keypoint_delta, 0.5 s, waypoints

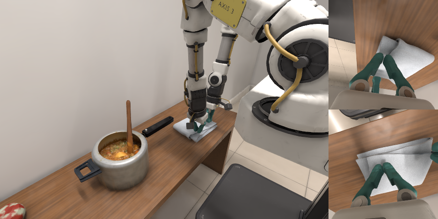R 206 431 665, -10 99 -12, -66 -16 -73, 0. L 140 426 584, 14 98 15, -74 0 67, 1. Camera 488, -1 49 87, 100 1 0

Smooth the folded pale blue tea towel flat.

R503524504 L500534499496500503503500497
